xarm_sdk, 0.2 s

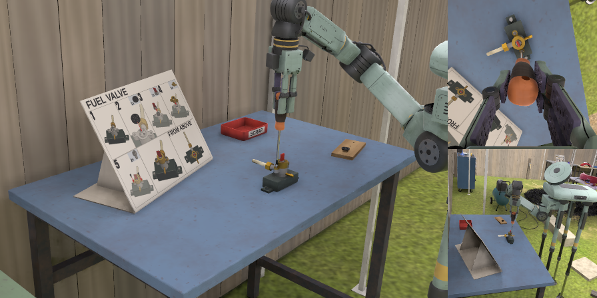R 553 271 239, 0 0 -100, -97 25 0, 32. Base. Camera -384 1311 631, 70 -63 -35, -66 -75 3
arm.set_servo_cartesian([553.3, 271.1, 239.4, 179.9, 0.1, -104.3])
arm.set_gripper_position(226)
base.move(0.0, 0.0, 0.0)

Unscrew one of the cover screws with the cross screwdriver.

arm.set_servo_cartesian([553.3, 271.1, 243.4, 179.9, 0.1, -105.7])
arm.set_gripper_position(0)
base.move(-0.1, 0.0, 0.0)
